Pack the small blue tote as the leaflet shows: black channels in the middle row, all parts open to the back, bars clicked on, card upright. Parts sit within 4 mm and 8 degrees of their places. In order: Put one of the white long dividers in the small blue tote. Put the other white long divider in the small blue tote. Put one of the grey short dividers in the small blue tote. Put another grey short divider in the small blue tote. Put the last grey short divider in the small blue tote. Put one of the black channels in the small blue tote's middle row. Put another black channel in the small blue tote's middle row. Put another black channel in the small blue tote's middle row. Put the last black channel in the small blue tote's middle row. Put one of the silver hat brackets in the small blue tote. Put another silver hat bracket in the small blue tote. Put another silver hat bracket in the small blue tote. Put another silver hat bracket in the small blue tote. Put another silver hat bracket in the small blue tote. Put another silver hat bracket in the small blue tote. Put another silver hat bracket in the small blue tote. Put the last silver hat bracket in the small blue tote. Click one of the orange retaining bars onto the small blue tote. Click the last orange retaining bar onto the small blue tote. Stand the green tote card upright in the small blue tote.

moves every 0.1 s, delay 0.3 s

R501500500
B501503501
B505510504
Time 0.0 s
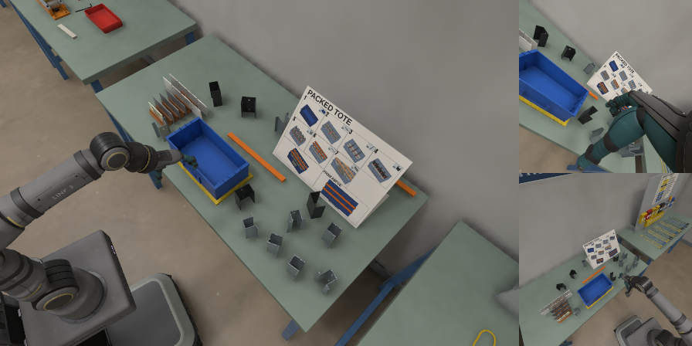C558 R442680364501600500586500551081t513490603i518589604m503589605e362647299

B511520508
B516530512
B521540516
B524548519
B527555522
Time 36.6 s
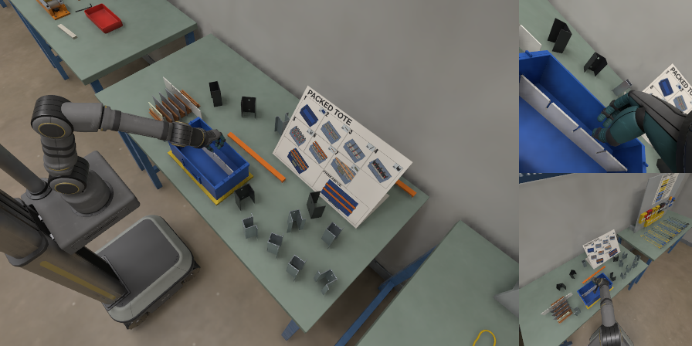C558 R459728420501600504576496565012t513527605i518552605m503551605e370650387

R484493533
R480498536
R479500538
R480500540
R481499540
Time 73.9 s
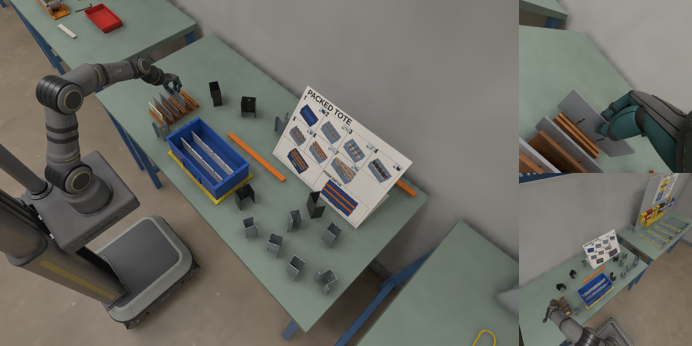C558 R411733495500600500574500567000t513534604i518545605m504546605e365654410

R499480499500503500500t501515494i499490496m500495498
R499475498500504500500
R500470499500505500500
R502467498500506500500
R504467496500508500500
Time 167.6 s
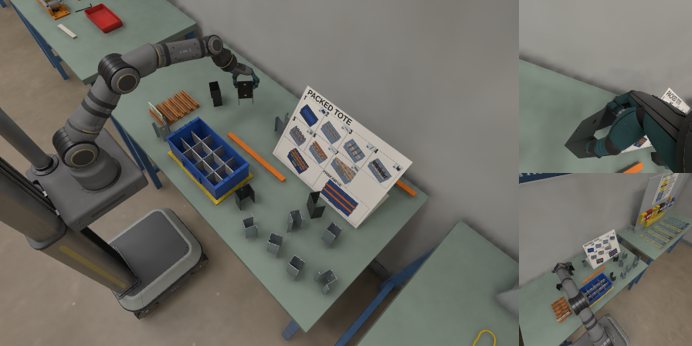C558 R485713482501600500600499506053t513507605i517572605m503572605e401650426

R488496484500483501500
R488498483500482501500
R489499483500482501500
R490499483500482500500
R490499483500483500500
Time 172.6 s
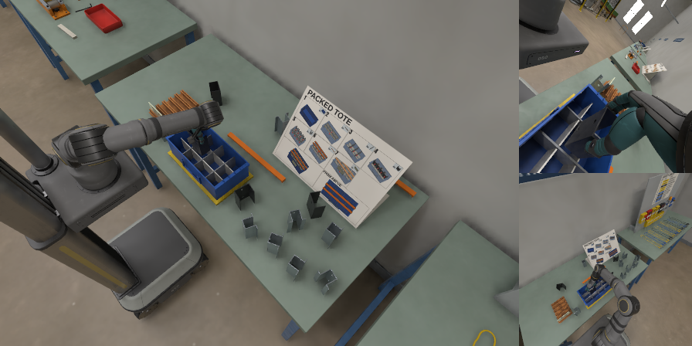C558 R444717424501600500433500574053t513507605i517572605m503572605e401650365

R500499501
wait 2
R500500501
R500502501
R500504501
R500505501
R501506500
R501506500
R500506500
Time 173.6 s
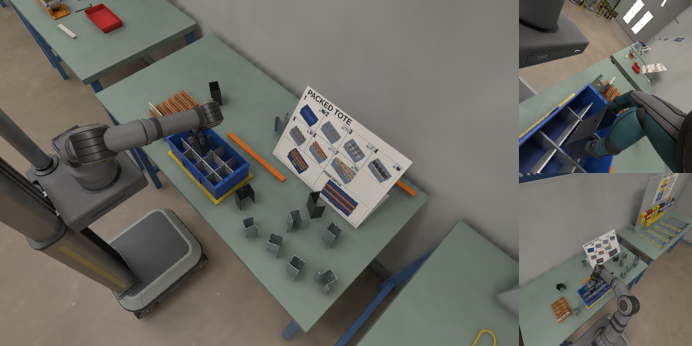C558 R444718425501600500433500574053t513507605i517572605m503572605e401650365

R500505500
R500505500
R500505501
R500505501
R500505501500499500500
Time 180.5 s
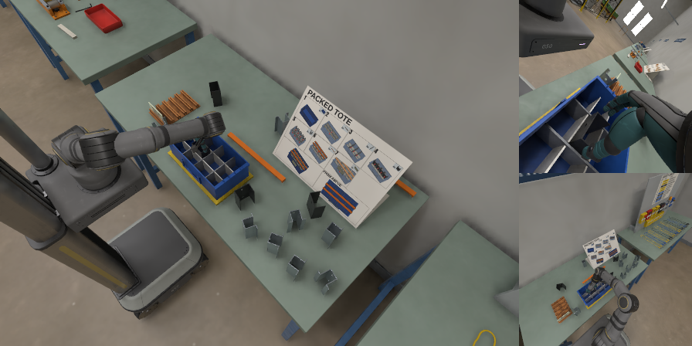C558 R444728424500600501432499574066t512499605i517578605m503578605e405654364

R501486500t500512500i500489500m500488500
R500481499t500511500i500489500m500488500
R499475500500501500500t500510500i500488500m500488500
R497471501t500510500i500489500m500490500
R499470504500503500500t500509500i500494500m500495500
R500472507500505500500t500501499i500497499
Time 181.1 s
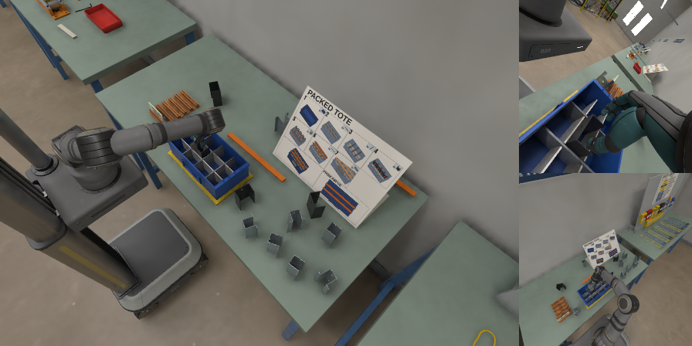C558 R444723424500600501432499574040t513512605i517565606m503564605e403652365

R503479513500509500500t501507498i500493498m500496499
R503486517500512500500t500502500i500499500m500499500
R504494521500516500500t500506499i500497499m500498499
R504497523500517500500t501511498i500494499m500497499
R505500524501518500500t500499500i500501500m500499500
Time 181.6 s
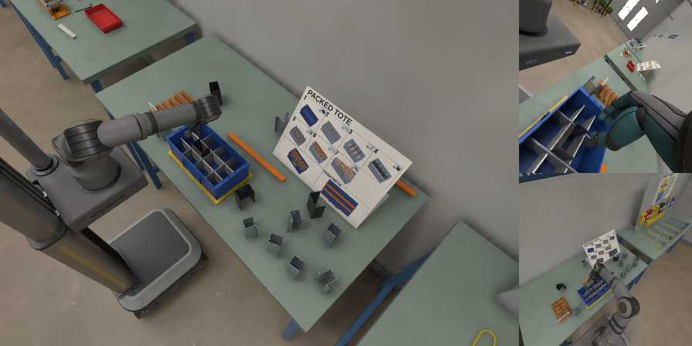C558 R444711427500600501438500579020t513522604i517553604m503555605e399647366

R505500526501518500500i500504501m500501501
R505501526501518500500t499494502
R505501526500518500500
R505501526500518500500m500501500
R504501525500518500500
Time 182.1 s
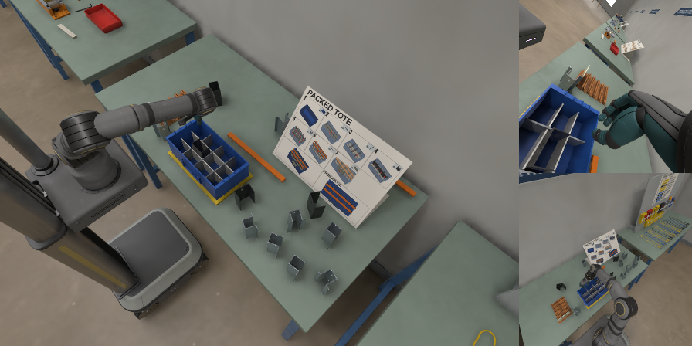C558 R446710438501600501461499592017t513525604i517554605m503554605e398644370

R504500525500518500500
R504500524500519500500
R504500525501518500500
R504500525501518500500
R505500524501518500500
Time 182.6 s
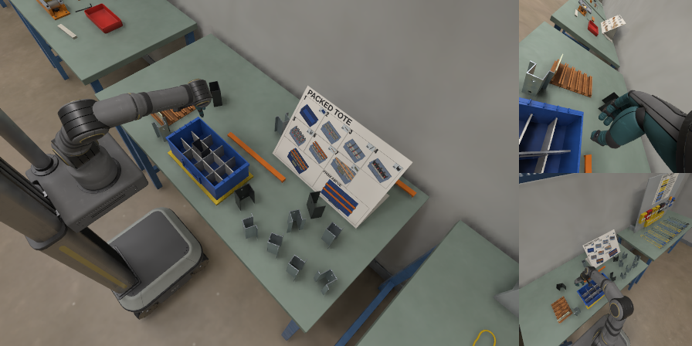C558 R448711449500600500488500599020t513523605i517555605m503556605e397641375

R504500524500518500500
R504500524500518499500
R504500524500518499500
R504500524500518500500
R504499525500518500500
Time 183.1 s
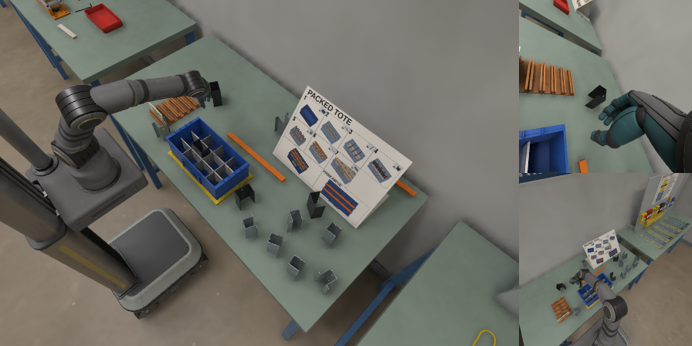C558 R449711459500600501516499599020t513523605i517555605m503556605e395637383

R504499525500518500500
R505499525500518499500
R505499524500518499500
R505499524500518499500
R504499524500519500500
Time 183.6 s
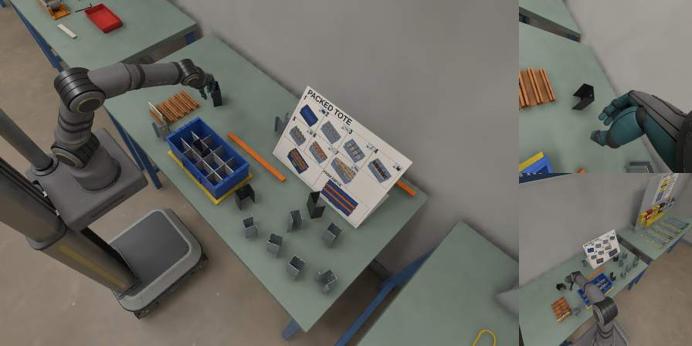C558 R451711470500600500542500591020t513523605i517555605m503556605e392634393

R504499525500519500500
R504500526500518500500
R504501526500518500500
R504501525500518500500
R504501525500519499500
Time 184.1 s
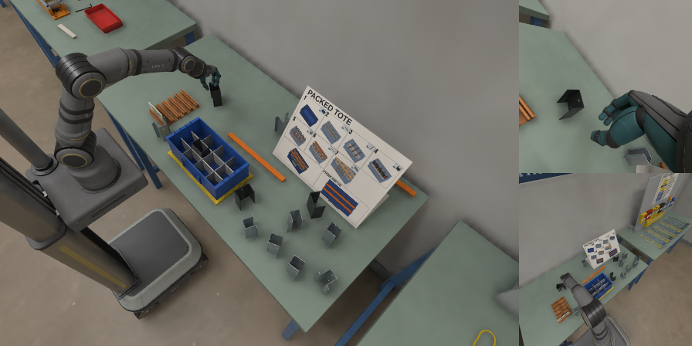C558 R453711480500600500564500577020t513523605i517555605m503556605e390634405

R504500525500519499500
R505500525500518499500
R505500524501518499500
R504501523501518500500
R504504522500517500500
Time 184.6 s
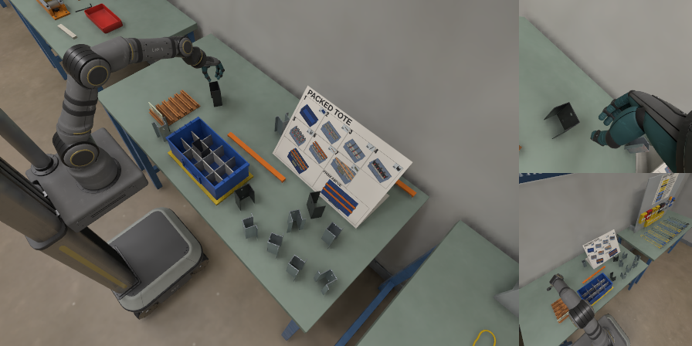C558 R455711491500600500582500557020t513523605i517555605m503556605e388637417

R504510520500515500500
R504518516500511499500
R503524511500507499500
R503528506500504500500
R501529503
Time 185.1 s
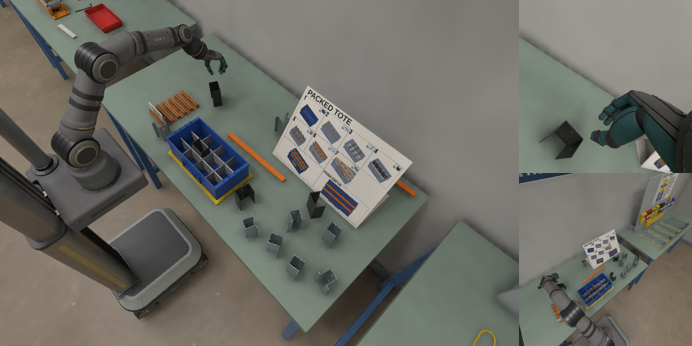C558 R457713503500600500595500531020t513523605i517555605m503556605e389644429

R500526500
R499522499
R499515499
R500510499
R500505499
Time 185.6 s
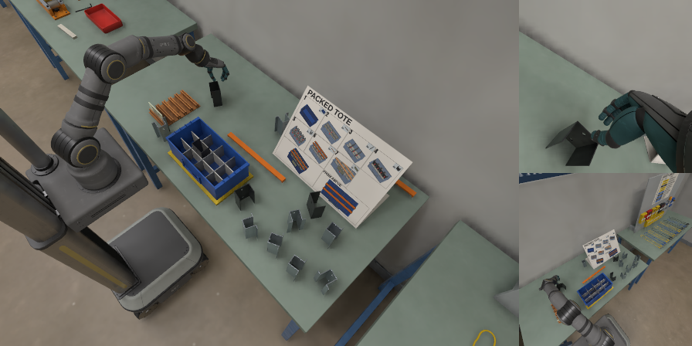C558 R457725505500600500596500526020t513523605i517555605m503556605e390650435

hold
hold
hold
hold
hold
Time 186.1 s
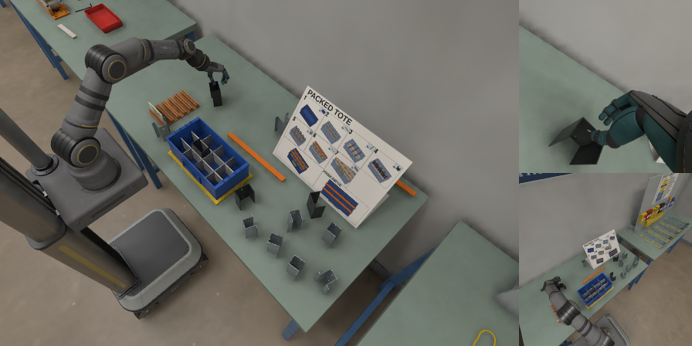C558 R457729505500600500596500526020t513523605i517555605m503556605e390651437

R501499499
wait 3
R500501499
R500503499
R499507500
R499509501
R499512501
R500513500
R500513499
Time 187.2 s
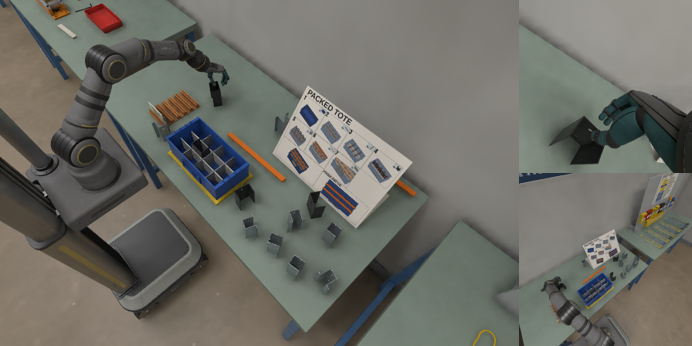C558 R457730505500600500596500526020t513523605i517555605m503556605e390651437

R500510499
R500507500
R500505500
hold
hold
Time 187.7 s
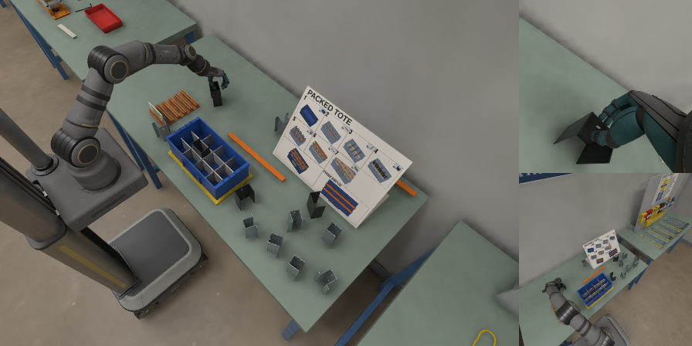C558 R457736505500600500596500526020t513523605i517555605m503556605e391653439

hold
R501500499500501500500t500504500i500498500m500497500
Rt500506500i500496500m500495500
Rt500506500m500495500
R500499500t500506500i500496500m500495500
Rt500506500i500496500m500495500
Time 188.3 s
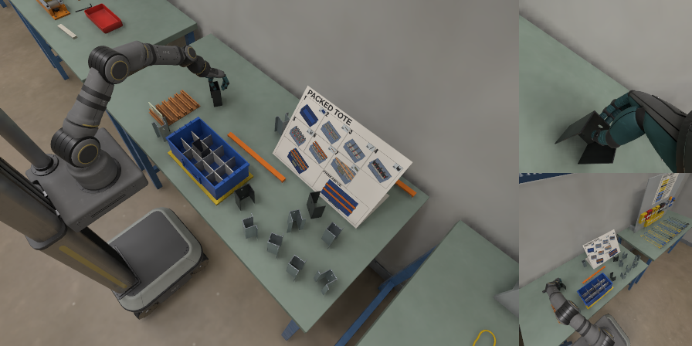C558 R457737505500600500597500526017t513524605i517555605m503554605e391654439

Rt500506500i500496500m500495500
Rt500506500i500496500m500495500
Ri500495500m500494499
Rt500501499i500495500m500499499
Rm500500499
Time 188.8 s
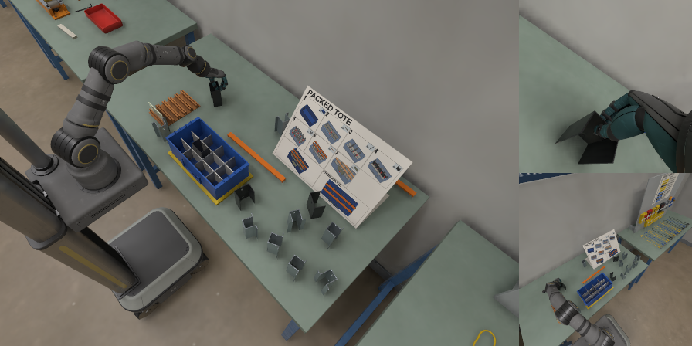C558 R457737505500600500597500526002t513533605i517548605m503547606e391654439

Rt501511496i500497498m500496498
Rt502519493i500493496m501494497
Rt502524491i499489495m501492497
Rt502522491i499488495
hold
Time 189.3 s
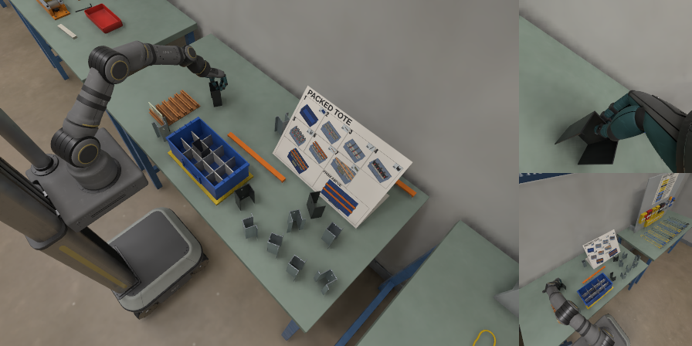C558 R457737505500600500597500526000t513533605i517545606m503546605e391654439

R501498499t502520491i500487494m500491496
R501496499
R501492499
R501489499
R501484499
R501481499
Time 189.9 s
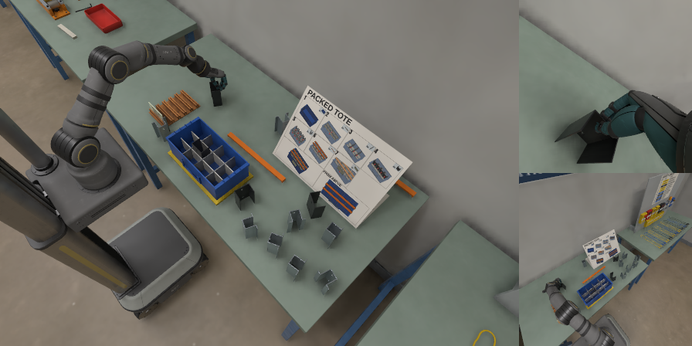C558 R457736505500600500597500526000t513536605i519546605m504546606e391654439

R500479500
R499480500
R499483500
R500486500
R501490499
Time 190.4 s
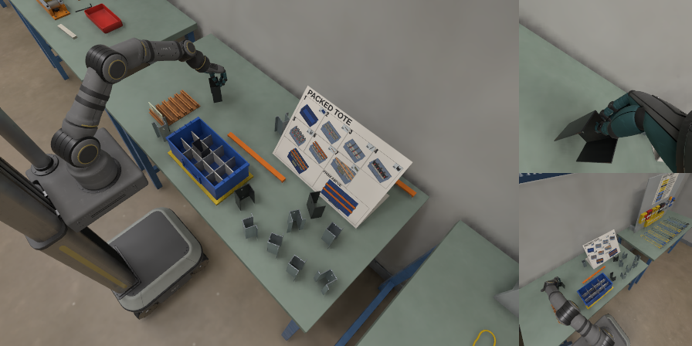C558 R457730505500600500597500526000t513535605i520545605m504546606e390651437

R502493499
hold
hold
hold
R500496499
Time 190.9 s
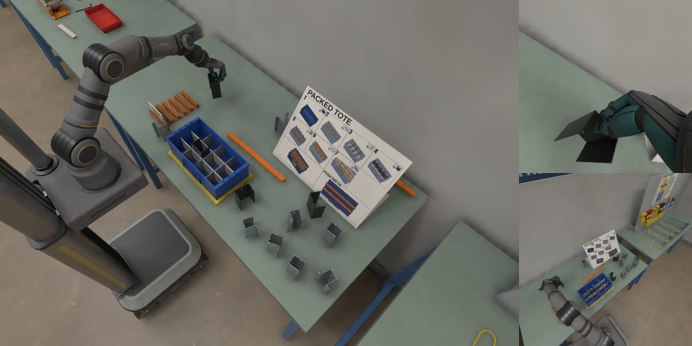C558 R457725505500600500597500526000t513535605i520545605m504546606e390649436

R500491499
R500485500
R501481499e502495493
R501477497500501500500
R502475493500503500500
R501477486500508500500
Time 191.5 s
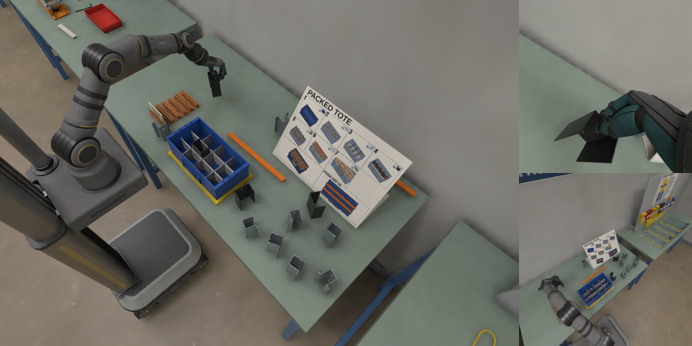C558 R457723505500600500597500526000t513535605i520545605m504546606e389649435

R501483479500513500500
R501489474500518500500
R503493472500520500500
R503494471500521500500
R504494471500521500500
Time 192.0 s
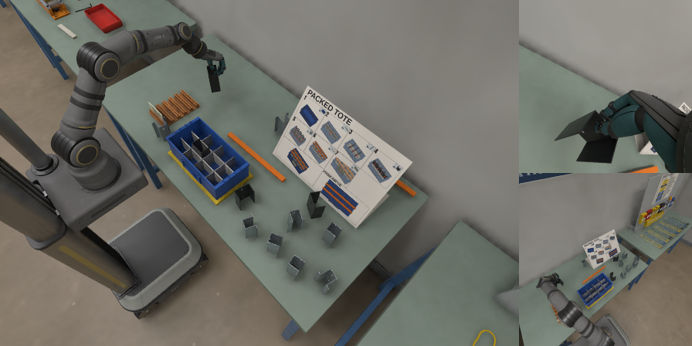C558 R457713501500600500598500518000t513535605i520545605m504546606e388645432

R504494471500522500500
R503495471499522500500
R502495471499522500500t503520491i497487494
R500495470500521500500
R501495469500521500500
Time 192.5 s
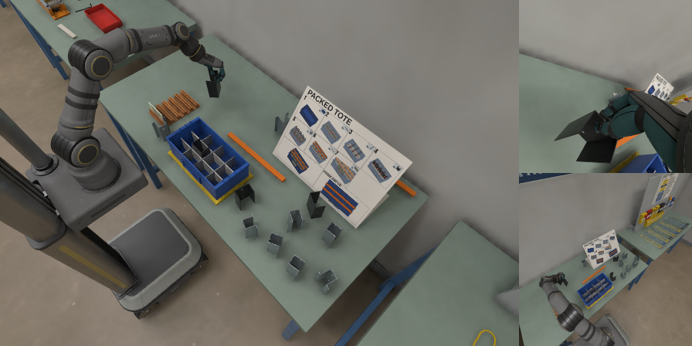C558 R458710489501600500599499486000t513535605i520545605m504546606e385642430

R502495468500521501500
R503495468500521501500
R503495468500521501500
R503495468499521500500
R503495469499522500500
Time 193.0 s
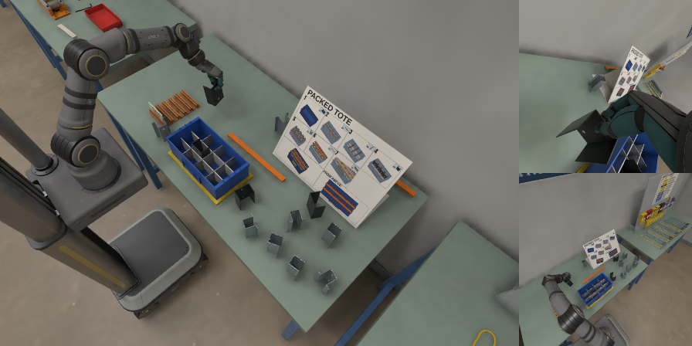C558 R459708476501600500589499455000t514535605i517546605m503544606e384640428

R504495470499522500500
R504496470500521500500
R504497470500521500500
R503497470500521501500
R504496469500521501500
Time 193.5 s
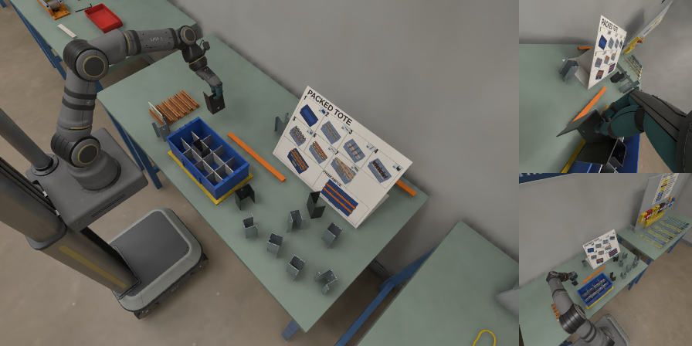C558 R460706462500600500570500428000t514535605i517546605m503544606e384639426

R504495469500521501500t501521491i500488494
R503496469500521500500
R503498470500521501500
R502501470500521501500
R503501470501521501500
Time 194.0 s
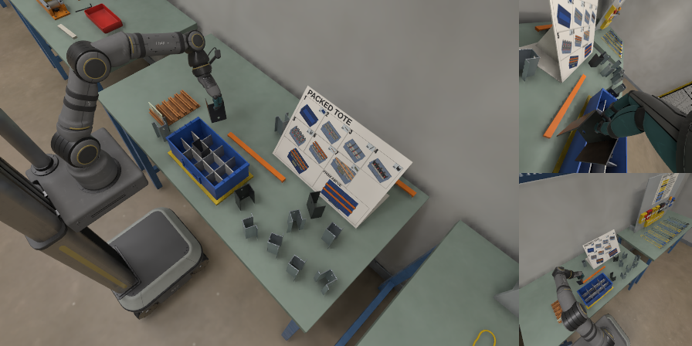C558 R461705449500600500543500410000t514535605i517546605m503544606e386640425

R503501469501522501500
R504500469501521501500
R504499469500521501500
R504499471500521501500
R503499471500521501500
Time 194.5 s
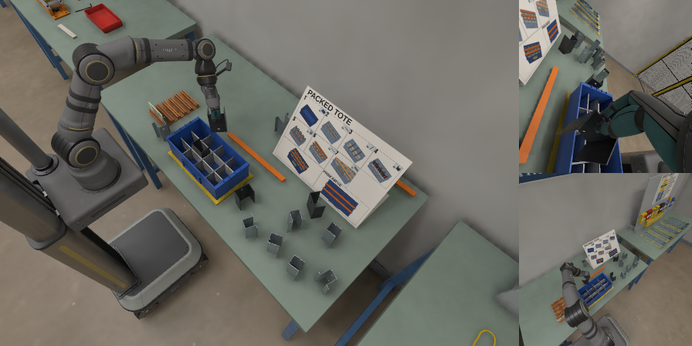C558 R462705435499600501512501401000t514535605i518546605m503544606e390640423

R503499472501521501500
R502500470501521500500
R503500470501521500500
R503500469500521501500
R504500468500521501500
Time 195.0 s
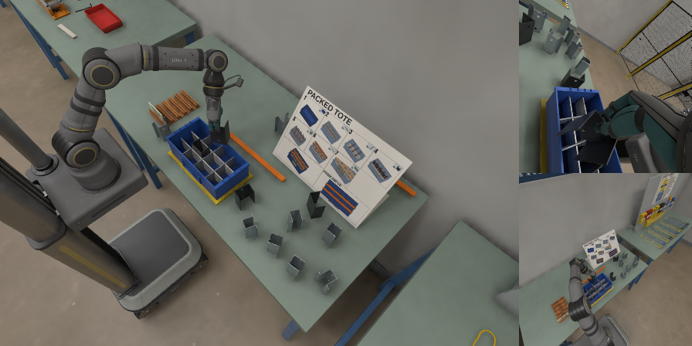C558 R464705422498600502480502402000t514535605i518546605m503544606e395642422

R504500469500521501500
R504499471501521501500
R503499474501519500500
R503500476501516500500
R502500480500513500500
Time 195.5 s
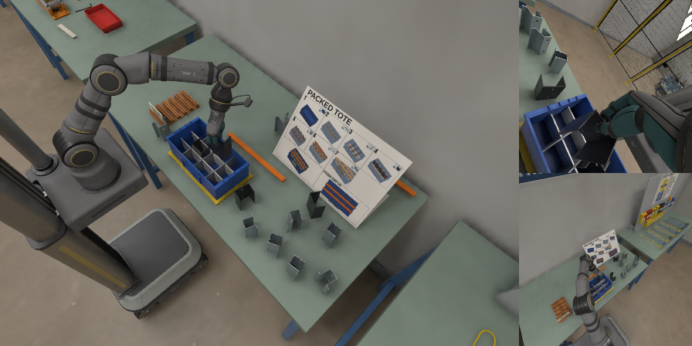C558 R465706409498600504449502414000t514535605i518546605m503544606e400645418

R502499485500511500500
R501499491500508501500
R501499495
R501499497500502500500
hold
